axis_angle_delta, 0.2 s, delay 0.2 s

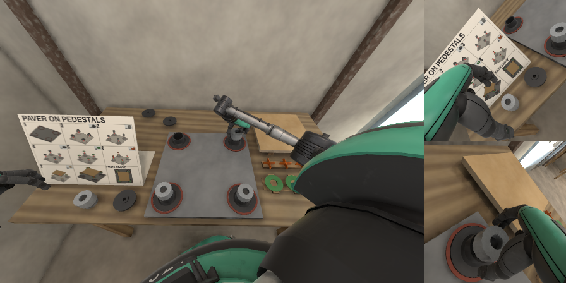R 490 -405 77, 0 0 -100, -9 -100 0, 77, tips 15 1 124, 23 93 126, 7 93 125, -10 41 65, -22 40 58. L 401 298 232, 0 0 -100, -71 70 0, 84, tips 15 2 124, 23 -96 126, 6 -96 125, -10 -40 66, -21 -39 59. Base. Head -28 45. Camera 98 -38 586, 58 -33 -74, -47 -88 3

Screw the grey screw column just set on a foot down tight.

right position: 0.0 0.0 0.3; gripper: 7.7; thumb: 0.0 0.0 0.0; index: 0.0 0.0 0.0; middle: 0.0 0.1 0.0; ring: 0.0 0.0 0.0; little: 0.0 -0.1 0.2
left position: 0.0 0.0 0.0; gripper: 8.4; thumb: 0.0 0.0 0.0; index: 0.0 0.0 0.0; middle: 0.0 0.0 0.0; ring: 0.0 0.0 0.0; little: 0.0 0.0 0.0
base: 0.0 0.0 0.0
